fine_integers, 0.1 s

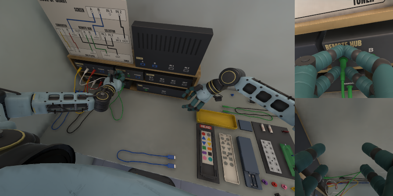R 501 -70 916, -7 50 -87, -99 -13 0, 50, tips 18 -33 131, 19 33 131, -19 33 131, -19 -33 131. L 542 311 955, 96 13 -25, 9 -98 -19, 0, tips 19 4 130, 19 -5 130, -19 -11 132, -19 8 131. Base. Head 17 54. Camera 124 22 1421, 55 17 -82, 29 -96 0
50086,-6990,91607,-20654,18055,5557,5011,1826,-3333,13095,1857,3298,13109,-1857,3291,13119,-1857,-3264,13117,54222,31122,95478,-23399,633,-17790,0,1853,435,12958,1857,-498,13030,-1857,-1068,13167,-1857,819,13082,0,0,0,2977,9505

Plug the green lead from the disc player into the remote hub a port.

50083,-6983,91606,-20657,18058,5553,5021,1825,-3281,13116,1857,3335,13113,-1857,3288,13127,-1857,-3299,13120,54193,31136,95490,-23409,638,-17773,2,1853,537,12760,1857,-50,12530,-1857,-121,12517,-1857,70,12532,20,-1,-7,2972,9504
